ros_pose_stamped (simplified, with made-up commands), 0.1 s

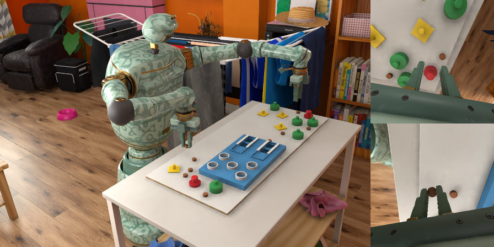R 410 -162 58, 0 0 -100, 97 24 0, 18. L 656 423 106, 0 0 -100, 0 100 0, 33. Base. Camera 1222 -1212 786, -55 71 -43, 81 59 -6
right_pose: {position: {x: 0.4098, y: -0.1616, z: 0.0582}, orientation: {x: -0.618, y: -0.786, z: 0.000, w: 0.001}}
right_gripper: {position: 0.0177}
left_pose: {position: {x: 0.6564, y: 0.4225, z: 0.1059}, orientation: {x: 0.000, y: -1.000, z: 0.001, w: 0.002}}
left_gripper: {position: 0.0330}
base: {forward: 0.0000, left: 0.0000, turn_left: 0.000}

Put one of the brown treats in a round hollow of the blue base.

right_pose: {position: {x: 0.4516, y: -0.1557, z: 0.0769}, orientation: {x: -0.643, y: -0.766, z: 0.001, w: 0.001}}
right_gripper: {position: 0.0005}
left_pose: {position: {x: 0.6566, y: 0.4227, z: 0.1055}, orientation: {x: 0.000, y: -1.000, z: 0.001, w: 0.001}}
base: {forward: 0.0001, left: -0.0001, turn_left: 0.000}
